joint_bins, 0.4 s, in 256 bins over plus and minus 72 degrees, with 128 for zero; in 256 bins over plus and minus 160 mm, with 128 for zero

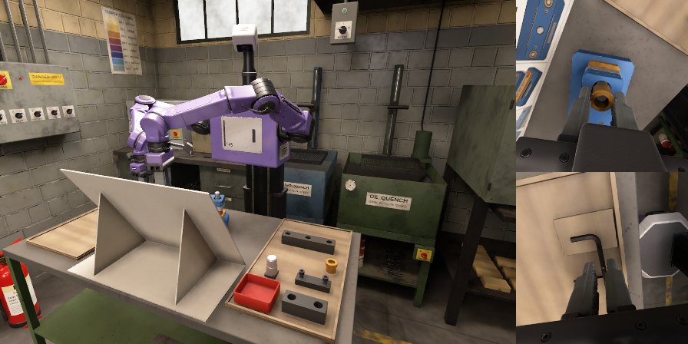R joints 137 68 33 125 72 85 109, 406 -293 49, 0 -1 -100, -100 -8 0, 15. L joints 121 -5 56 66 -20 -88 14, 526 -64 141, 0 0 -100, -92 -38 0, 29. Torso joints 780. Base. Camera 1122 577 453, -85 -43 -30, -45 89 -1

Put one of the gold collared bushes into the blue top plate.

128 128 128 128 128 128 128 39 125 129 129 129 124 130 129 1 128 128 128 128
